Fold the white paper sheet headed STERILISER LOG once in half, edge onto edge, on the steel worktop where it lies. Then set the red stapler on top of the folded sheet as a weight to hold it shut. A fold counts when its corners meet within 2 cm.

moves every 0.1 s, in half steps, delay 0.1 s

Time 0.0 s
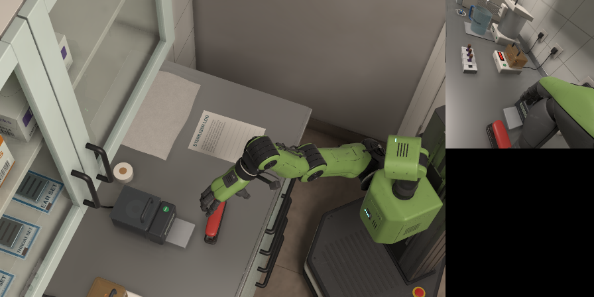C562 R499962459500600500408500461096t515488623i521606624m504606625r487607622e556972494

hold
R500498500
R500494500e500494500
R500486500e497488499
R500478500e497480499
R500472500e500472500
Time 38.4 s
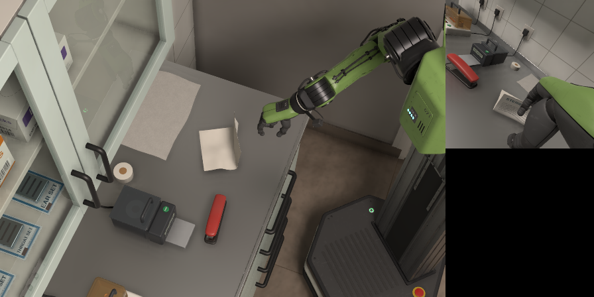C562 R532975520488599490401488503021t515522625i515572626m506543574r490540566e616942575

R500486493
hold
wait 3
Ri500501500
Rt500494501i500508501m500500506r500499503
Rt500483502i500518502m498510530r500499519
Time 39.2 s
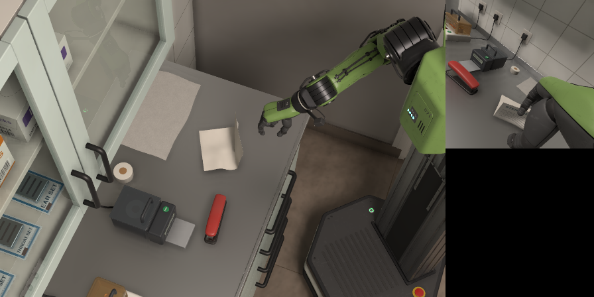C562 R532973520487599490401488504021t515522625i515572626m506543575r490540566e616942574

Rt500472500i501527500m497538547r498520547
Rt501476498i505524497m497559540r498555551
Rt500483497i506515497m500552520r498561534
Ri504507498m501525504r500545509
Rm501510500r500519499
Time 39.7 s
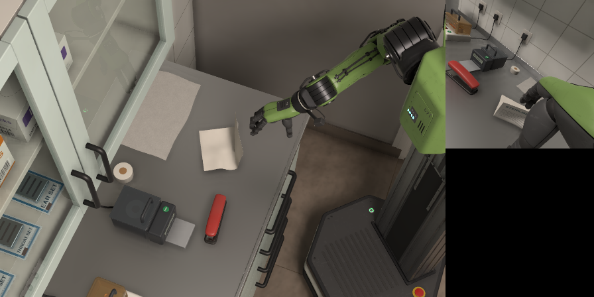C562 R532973520487599490401488504096t515490624i521603625m504602626r488598623e616942574

Rr500509498
Rt500499500
hold
hold
R474506484498498504500t500504501i500497500m500496499r500496500
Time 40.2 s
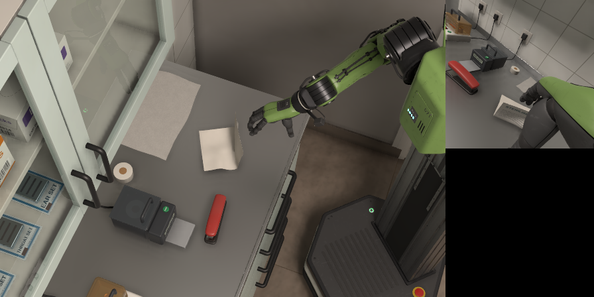C562 R532973520487599490401488504096t515488623i521603625m504606626r488607622e616942574

R447510466494494509500t500512501i500489500m500488499r500488500
R427512450493492512500t500513501m500488500r500488500
R420510443493492514500t500512501i501493499m500487501r500488500
R418510437493490514500m500494500r500495500
R423512434495490513500t500503499i500497500m500495500r500496500
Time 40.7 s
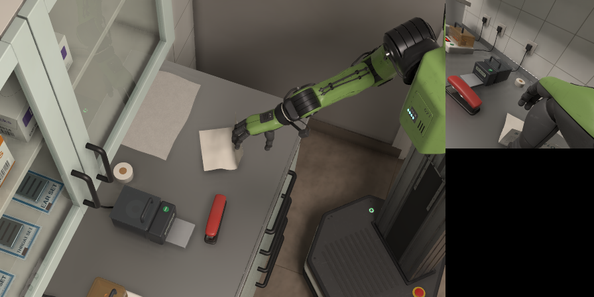C562 R513976507478596484403478498072t515503625i521591625m504590626r488591622e608952556

R430516429495490511500t501500500i500494500r500498500
R435520423496488508500i500498500m500499500
R444522417497488507500t500503500i500499500m500498500
R450524413497486507500t500512500i500495500m500496500
R458526410499484506500t500498500i500499500m499500500
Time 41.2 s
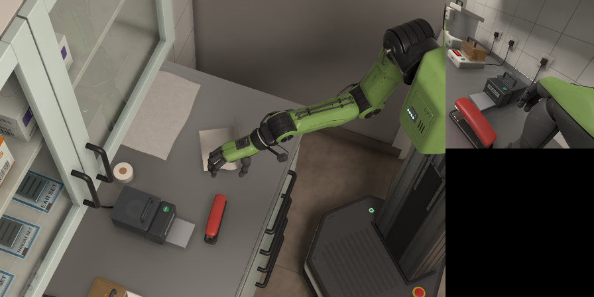C562 R497981486474594478405471488064t515508625i521586626m504587625r488589622e598956532

R464528411501484504500t500498499i500502500m500502500
R473524424501486502500
R479518441503490501500
R490510468501494502500
hold
